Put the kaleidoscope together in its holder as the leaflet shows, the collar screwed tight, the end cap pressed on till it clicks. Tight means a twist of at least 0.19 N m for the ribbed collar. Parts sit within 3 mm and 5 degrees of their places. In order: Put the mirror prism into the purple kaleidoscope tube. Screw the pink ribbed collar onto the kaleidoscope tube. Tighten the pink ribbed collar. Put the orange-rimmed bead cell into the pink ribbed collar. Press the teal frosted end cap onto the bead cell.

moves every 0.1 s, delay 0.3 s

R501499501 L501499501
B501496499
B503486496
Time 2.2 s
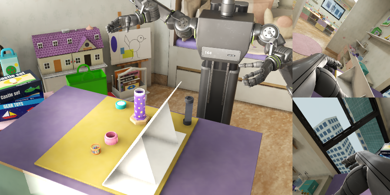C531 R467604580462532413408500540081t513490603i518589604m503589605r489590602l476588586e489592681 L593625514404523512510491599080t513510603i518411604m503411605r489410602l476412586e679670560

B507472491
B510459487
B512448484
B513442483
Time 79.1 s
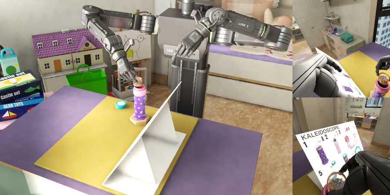C531 R489653551562579495492500400025t513510604i512558606m505538552r491535547l482535543e427607641 L532614533459587529557499582037t512495604i513426605m505463562r491466555l481467549e634602547

R500507501
R501509501
R501509501
R502510501
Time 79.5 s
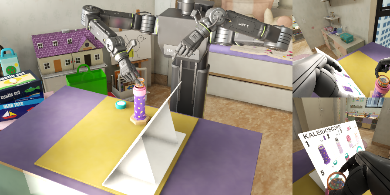C531 R491654551562579495492500400025t512510604i513557605m505538552r491536547l482535543e427607640 L531614533459587529557499582037t512495604i513426605m505463562r491466555l481467549e634602547

R502510501
R501510501e500500497
hold
hold
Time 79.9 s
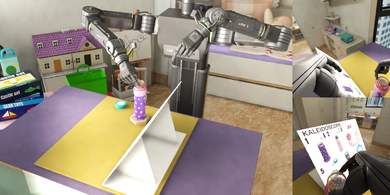C531 R491657551562579495492500400025t512510604i513557605m505538552r491536547l482535543e427608639 L531614533459587529557499582037t512495604i513426605m505463562r491466555l481467549e634602547

R501501501
hold
hold
hold
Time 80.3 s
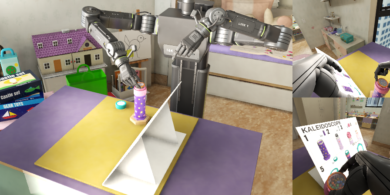C531 R491660552562579495492500400025t512510604i513557605m505538552r491536547l482535543e427608639 L531614533459587529557499582037t512495605i513426605m505463562r491466555l481467549e634602547

Rt500506500i500495499
Rt499500500i500499500
Rt500499500i500501500
Rt500499500i500502500
Rt500498500i500502500
Rt500497500i500503500
Rt500492500i500512500m500499504r500500502l500500502
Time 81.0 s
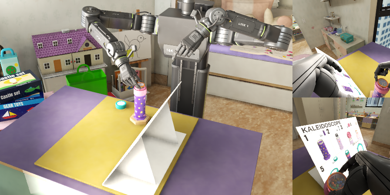C531 R491660552562579495492500400028t512508604i513558606m505538552r491536547l482535543e427608639 L531614533459587529557499582037t512495604i513426605m505463562r491466555l481467549e634602547

Rt501490500i500513500m500500505r500499503l500499503
Rt501495500m500500505r500497504l500498505
Rt501501500m500500505r500499505
R497495502t500505500m500500504l500500502
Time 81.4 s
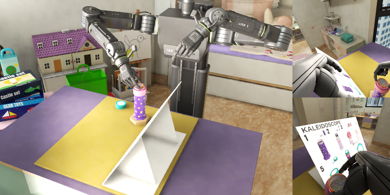C531 R491660551562579495492500400033t512505604i513563606m505537553r491536547l482535543e427608639 L531614533459587529557499582037t512495605i513426605m505463562r491466555l481467549e634602547

R491487502t500505500m500499504r500500503l501500501
R484479503i500497500r500500502l501500502
R480474504t500501500i500501500
R479480508t500498500i500504500r500500501
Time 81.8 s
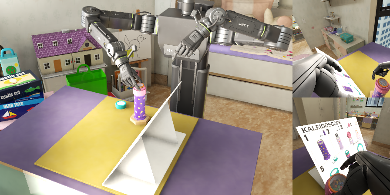C531 R491660552562579495492500400042t513501605i513573606m505537560r492534553l481533548e427608639 L532614533459587529557499582037t512495604i513426605m505463562r491466555l481467549e634602547

R479492512500498501500
R478512519500497502500t500495500i500506500
R477531525500496504500t500495500i500505500
R474545531500496504500t500494500i500505500
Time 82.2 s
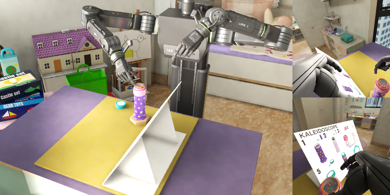C531 R486653552561579495492500400039t513504605i513574606m505536562r492534555l482533550e426608644 L532614533459587529557499582037t512495604i513426605m505463562r491466555l481467549e634602547

R471551535500496504500t500494500i500505500
R469553538500497504500t500495500i500505500
R468554539500497504500t500497499i500504499
R468553538500497505500
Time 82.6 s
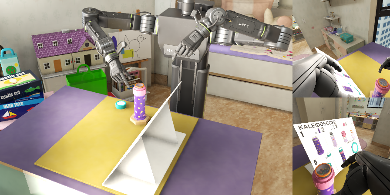C531 R478660559559580497495500400049t513498605i513581606m505536562r492534555l482533550e425614652 L532614533459587529557499582037t512495604i513426605m505463562r491466555l481467549e634602547

R469550536500496505500t500499500
R473544531501495506500
R478536526501495506500
R486525518501496505500
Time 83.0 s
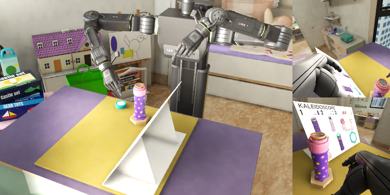C531 R468677571556583499499499400055t513493604i513585605m505536562r492534555l482533550e425621664 L531614534459587529557499582037t512495604i513426605m505463562r491466555l481467549e634602547

R492514511
hold
R500501502500499501500
hold
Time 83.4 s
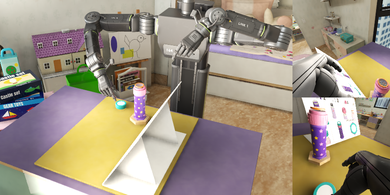C531 R459690579551586502504500400056t513492604i513585605m505536562r492534555l482533550e426624669 L531614533459587529557499582037t512495604i513426605m505463562r491466555l481467549e634602547

hold
hold
R506509502
R512519504t500501500i500499500
R517528504i500499500
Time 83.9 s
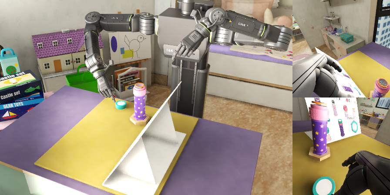C531 R459691580550587503505500400056t513492604i513585605m505536562r492534555l482533550e426625670 L531614533459587529557499582037t512495604i513426605m505463562r491466555l481467549e634602547

R518530504t500503500i500499500
R517528503t500505501i500499500
R515523503t500502500i500503499
R510515502t500505501i500501500
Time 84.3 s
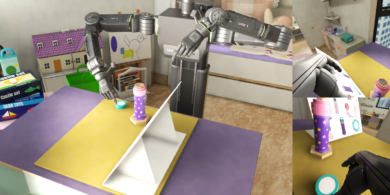C531 R462697581550587503505500400053t513493604i513581606m505536562r492534555l482533550e426626667 L531614534459587529557499582037t512495604i513426605m505463562r491466555l481467549e634602547

R506508501t500510502i500496501m500500498r500500498l500500498
Rt500501500i500504499m500501500r500500501l500500501
Rt500499499r500500501l500500501
Rt500498498i500503498m500500501r500500501l500500501
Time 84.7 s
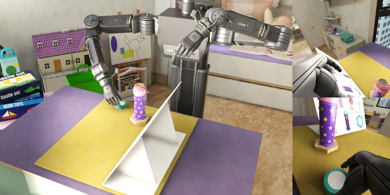C531 R466704582550586503505500400048t513497605i513579607m505536562r492534555l482533550e425627664 L531614533459587529557499582037t512495604i513426605m505463562r491466555l481467549e634602547

R501499501t500501499i500500499
Rt500504500i500500499
Rt500506500
Ri500503498
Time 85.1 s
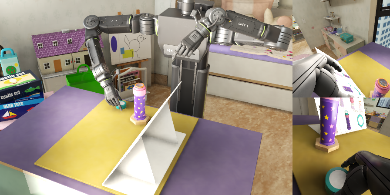C531 R466705582550587503505500400047t513500605i513581606m505537562r492534556l482533550e425627664 L531614533459587529557499582037t512495604i513426605m505463562r491466555l481467549e634602547

Rt500505500i500508498
Rt500504500
Rt500504500
Rt500504500
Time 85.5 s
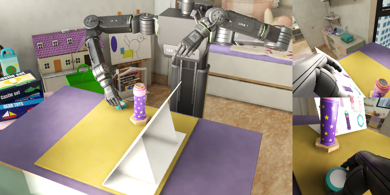C531 R466705582550587503505500400039t513505604i513577607m505536562r492534556l482533550e425627664 L531614533459587529557499582037t512495604i513426605m505463562r491466555l481467549e634602547

Rt500504500
hold
Rt500503500
hold
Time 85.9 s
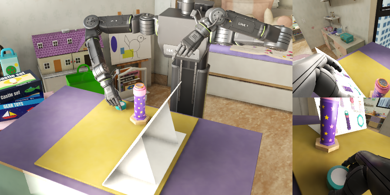C531 R466705582550587503505500400038t513509604i513584606m505536562r492534556l482533550e425627664 L531614533459587529557499582037t512495604i513426605m505463562r491466555l481467549e634602547

hold
Rt500481500i500499500
R501499500t500477499
R500497497t500483499
R499496493t500500499
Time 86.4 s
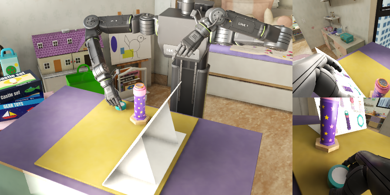C531 R466705582550587503505500400038t513509605i513583606m505536562r492534556l482533550e425627664 L531614533459587529557499582037t512495604i513426605m505463562r491466555l481467549e634602547

Ri500501499
R500498496t500505500i500501499
Rt500505500i500501499
Rt500505500i500503498
